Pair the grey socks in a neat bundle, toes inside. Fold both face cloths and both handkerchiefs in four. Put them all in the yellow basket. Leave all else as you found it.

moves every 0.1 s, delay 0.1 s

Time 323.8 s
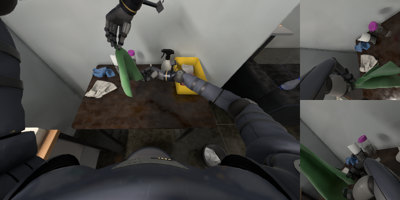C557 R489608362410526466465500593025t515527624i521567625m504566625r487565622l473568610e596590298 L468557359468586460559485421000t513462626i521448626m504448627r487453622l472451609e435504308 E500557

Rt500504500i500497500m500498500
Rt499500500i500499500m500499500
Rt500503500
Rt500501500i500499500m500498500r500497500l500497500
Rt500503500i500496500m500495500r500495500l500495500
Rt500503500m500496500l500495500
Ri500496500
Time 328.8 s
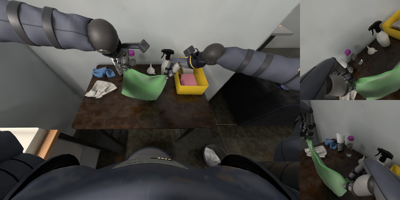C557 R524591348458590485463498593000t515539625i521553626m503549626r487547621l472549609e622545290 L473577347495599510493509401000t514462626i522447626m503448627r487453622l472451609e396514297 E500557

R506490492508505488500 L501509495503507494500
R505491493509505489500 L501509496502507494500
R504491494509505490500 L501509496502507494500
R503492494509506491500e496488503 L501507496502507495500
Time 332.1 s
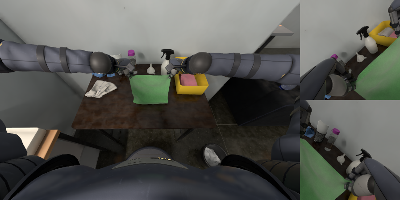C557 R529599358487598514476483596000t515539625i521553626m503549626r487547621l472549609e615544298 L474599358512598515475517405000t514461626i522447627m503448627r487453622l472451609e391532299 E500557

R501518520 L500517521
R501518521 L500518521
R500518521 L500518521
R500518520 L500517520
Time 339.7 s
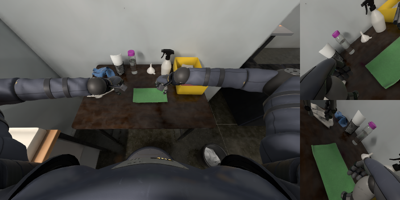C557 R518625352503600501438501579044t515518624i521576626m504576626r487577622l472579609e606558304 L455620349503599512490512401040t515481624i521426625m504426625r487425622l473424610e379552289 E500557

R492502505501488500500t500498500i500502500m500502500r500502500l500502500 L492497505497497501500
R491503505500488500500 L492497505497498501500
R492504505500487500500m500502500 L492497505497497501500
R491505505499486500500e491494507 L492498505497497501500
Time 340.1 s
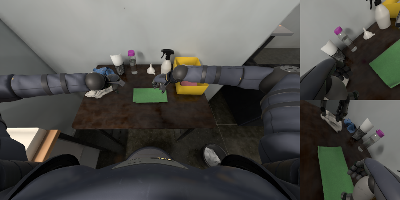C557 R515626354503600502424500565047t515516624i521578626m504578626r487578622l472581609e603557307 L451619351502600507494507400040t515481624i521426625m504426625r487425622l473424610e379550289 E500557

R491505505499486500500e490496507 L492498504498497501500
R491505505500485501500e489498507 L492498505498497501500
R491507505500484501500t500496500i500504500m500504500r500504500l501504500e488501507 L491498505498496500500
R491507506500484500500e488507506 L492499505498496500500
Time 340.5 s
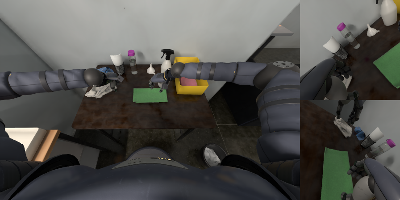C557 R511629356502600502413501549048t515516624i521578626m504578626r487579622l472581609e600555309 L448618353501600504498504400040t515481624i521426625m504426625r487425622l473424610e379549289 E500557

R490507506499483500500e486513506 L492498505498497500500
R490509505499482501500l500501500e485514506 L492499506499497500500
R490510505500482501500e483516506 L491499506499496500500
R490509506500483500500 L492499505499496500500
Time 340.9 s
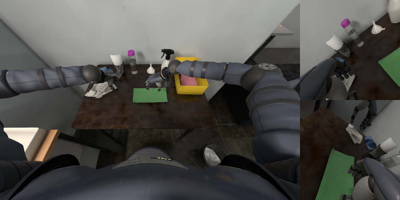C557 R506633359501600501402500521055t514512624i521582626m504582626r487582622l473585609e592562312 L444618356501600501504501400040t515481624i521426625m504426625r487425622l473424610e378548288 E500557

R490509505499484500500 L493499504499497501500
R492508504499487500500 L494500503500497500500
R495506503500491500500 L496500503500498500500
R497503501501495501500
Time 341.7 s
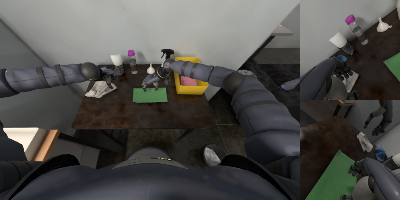C557 R502637361500600500400500500055t514512624i521582626m504582626r487582622l473585609e584568314 L441618357500600500509500400040t515481624i521426625m504426625r487425622l473424610e378548288 E500557

R501502500
R501506500
R501510501
R500512501
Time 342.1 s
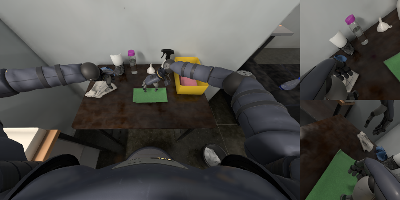C557 R502639361500600500400500500055t514512624i521582626m504582626r487582622l473585609e583570314 L441618357500600500509500400040t515481624i521426625m504426625r487425622l473424610e378548288 E500557

R500512501
R500512501500499499500
R500510501
R501508500
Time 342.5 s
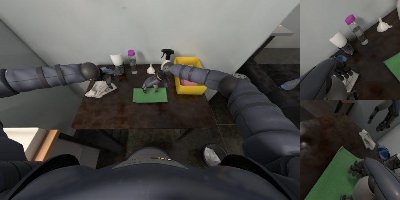C557 R502644362501600500400501499055t514512624i521582626m504582626r487582622l473585609e581573314 L441618357500600500509500400040t515481624i521426625m504426625r487425622l473424610e378548288 E500557

hold
hold
hold
R500502500
R500505500
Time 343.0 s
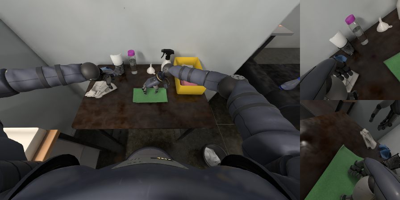C557 R503645362501600500400501499055t514512624i521582626m504582626r487582622l473585609e581573313 L441618357500600500509500400040t515481624i521426625m504426625r487425622l473424610e378548288 E500557

R499507500
R500508500
R500508500
Rt501499500i500501500
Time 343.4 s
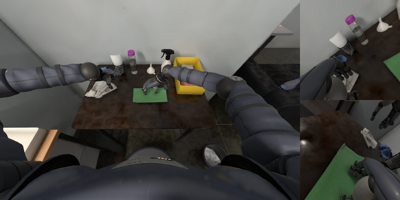C557 R502648362500600500400500499055t515512624i521581625m504582625r487582622l473585609e580575313 L441618358500600500509500400040t515481624i521426625m504426625r487425622l473424610e378548288 E500557

R501505499
Ri500502500
Rm500502500
Rr500501500
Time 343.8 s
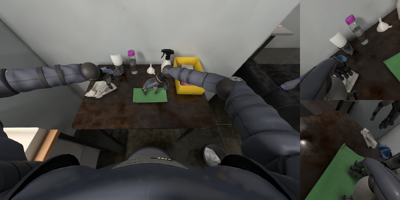C557 R502648362500600500400500499055t515511624i521581625m504582625r487583622l473585609e580575313 L441618358500600500509500400040t515481624i521426625m504426625r487425622l473424610e378548288 E500557

Rt501500501i500503500
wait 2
Rt501501500i500499500m500501501r500494500l500494500
Rt501508499i500495500m500498500
Rt501516498i500491500m500496500
R501504500t502521497i500489499m500494500r500497500l500498500
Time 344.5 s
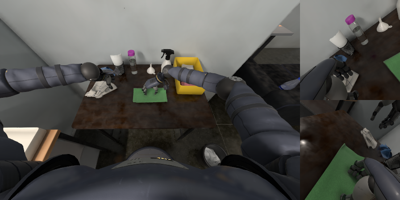C557 R502648362500600500400500499051t515514624i521580625m504581625r487578622l473580609e580575313 L441618358500600500509500400040t515481624i521426625m504426625r487425622l473424610e378548288 E500557

Rt501519497i500489499m500493500r500496500l500496500
R502505499t501514497i500489498m500492499r500493500l500493500
Rt500510497i499490498m500493499r500492500l500492500
Rt500507498i499491498m500493499r500493500l500493500
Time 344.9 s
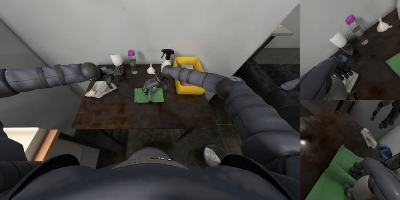C557 R502648362500600500400500499017t516537621i521567624m504571624r487571622l472573609e580575313 L441618357500600500509500400040t515481624i521426625m504426625r487425622l473424610e378548288 E500557

Rt500505499i500493499m500495500r500495500l500495500
R501504500t500505499i500494499m500496500r500496500l500496500
R501505500i500494499m500497500r500496500l500497500
Rt501506498i500494499m500497500l500497500
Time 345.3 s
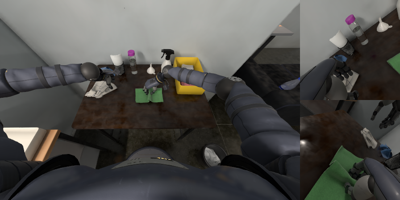C557 R502648362500600500400500499011t516539621i521563623m504565623r487564622l472566609e580575313 L441618358500600500509500400040t515481624i521426625m504426625r487425622l473424610e378548288 E500557

Rt501507498i500494499m500497500r500497500l500497500
Ri500494499
Ri500493499m500497500r500498500l500498500
Rt500508498m500497500r500498500
Ri500492498m500497500r500498500l500498500
Rt501509497m500497500r500498500
Ri499492498m500497500r500498500l500498500
Rt501510497i499491498
Rm500497500r500498500
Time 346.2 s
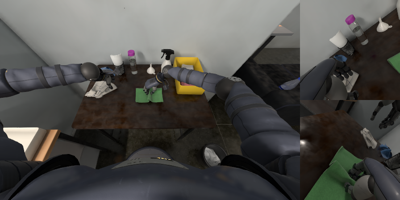C557 R502648362500600500400500499007t516539622i520561625m504562624r487559622l472561609e580575313 L441618358500600500509500400040t515481624i521426625m504426625r487425622l473424610e378548288 E500557

Rm500496499l500499500
Rt501511496i500490497r500498500l500498500
Rm500496499
hold
R503504499
R503501499t501512496r500499500
R503497500
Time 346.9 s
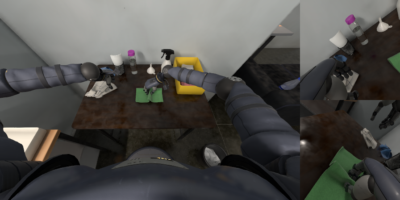C557 R502648362500600500400500499007t516539622i521561625m504561624r487558622l472559609e580575313 L441618357500600500509500400040t515481624i521426625m504426625r487425622l473424610e378548288 E500557

R502491500m500496499r500498499
R501485500499500500500i500489497l500499500
R500481499t501512495m500496499
R500478499t501513495m500496499r500499500
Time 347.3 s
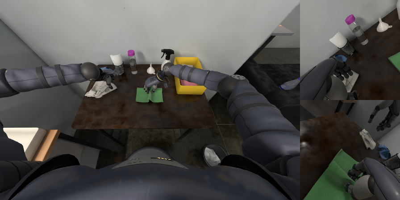C557 R502642361501600499400501499006t516539622i522560625m504560625r487556621l472558609e582572314 L441618357500600500509500400040t515481624i521426625m504426625r487425622l473424610e378548288 E500557

R500477500l501499500
R501475500m500496498r500499500e505484503
R501473500500501500500i499489496
R502471501500502500500r500499500l500499500
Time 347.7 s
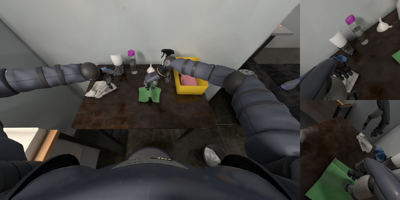C557 R503631361501600500400501500006t516539622i522560625m504559624r487556621l473557609e585566314 L441618357500600500509500400040t515481624i521426625m504426625r487425622l473424610e378548288 E500557

R503468500500503500500
R504466500500505500500
R506467500500506500500e511479499
R507471500499507500500e511480498
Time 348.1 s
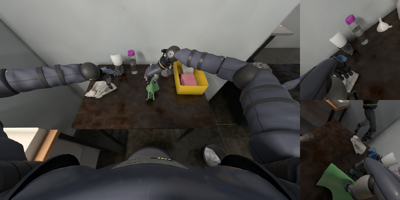C557 R504616362501600500400501506006t516539622i521560625m504559624r487555622l473557609e589558314 L441618357500600500509500400040t515481624i521426625m504426625r487425622l473424610e378548288 E500557

R509475500499508500500e513482496
R513477501500510500500
R518477502500512500500
R522479502500514500500
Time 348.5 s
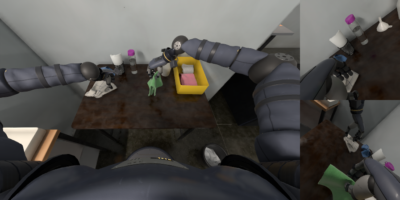C557 R510605362500600499402501522006t515539622i521560625m504560624r487555622l473557609e596549311 L441617357500600500509500400040t515481624i521426625m504426625r487425622l473424610e378548288 E500557

R526481502500516500500
R529483503500517500500i499489497
R530485504500518500500
R530489504500517499500t502514495
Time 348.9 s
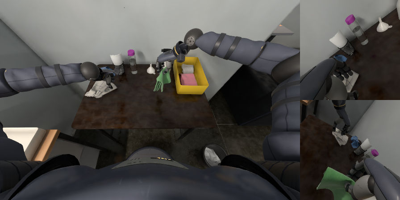C557 R521598363500600499410500543005t514539622i521559625m504560624r487555622l473557609e604545307 L441617357500600500509500400040t515481624i521426625m504426625r487425622l473424610e378548288 E500557

R529492504500516499500m501495499r500499500e518488485
R528495505500516500500l500499500
R528497505500516500500i499489496
R530498505500516499500t503515494m500494498r500498500
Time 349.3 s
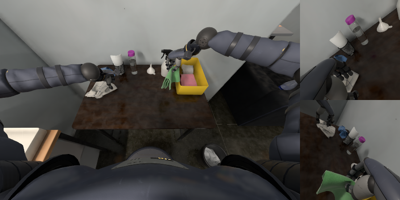C557 R536596366500600499426501567005t513539623i521559625m504559625r487555622l473556609e614541298 L441618357500600500509500400040t515481624i521426625m504426625r487425622l473424610e378549288 E500557

R530497506500516499500
R530498506500516500500
R531498506500516500500e511496487
R531498507500516499500e509496489
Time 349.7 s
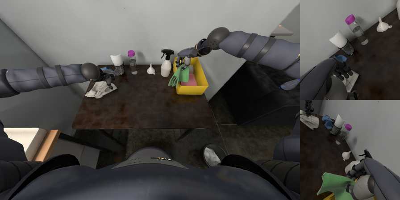C557 R547595368500600499442501581005t512539623i521558625m504559625r487554622l473556609e618541294 L441618357500600500509500400040t515481624i521426625m504426625r487425622l473424610e378548288 E500557

R530498508500515499500e508498490
R529499508500515500500e507498491
R528499509500515500500
R526499508500515499500t505516495l500499500
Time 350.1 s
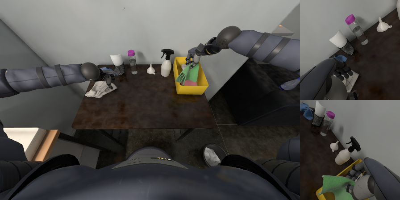C557 R561594371500600499463501593005t512539623i521558625m504559625r487554622l473556609e622539289 L441618357500600500509500400040t515481624i521426625m504426625r487425622l473424610e378548288 E500557

R524500508500514499500
R523503510500514500500
R523510511500515500500t505516494i499489496
R521518511501515499500m500493497r500498499
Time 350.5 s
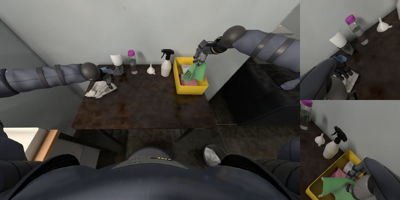C557 R573596376500600499488501599004t511539623i521558625m504560625r487554622l472555609e623540287 L441618357500600500509500400040t515481624i521426625m504426625r487425622l473424610e378548288 E500557

R517523510501512499500
R511524507500508500500
R505524504l500499500e498505503
R501523502
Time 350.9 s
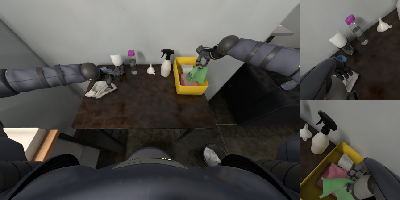C557 R578605379500600499500501600004t511539623i521557625m504560625r487554622l472555609e623543289 L441618357500600500509500400040t515481624i521426625m504426625r487425622l473424610e378548288 E500557

R499521500 L500500500
R500519500
R501515500
R500509500
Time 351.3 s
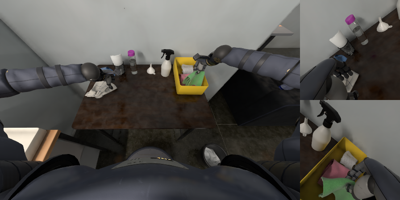C557 R578615380501600499500501600004t511539623i521557625m504560625r487554622l472554609e622547290 L441618357500600500509500400040t515481624i521426625m504426625r487425622l473424610e378548288 E500557

hold
R500500499
R500500499
hold
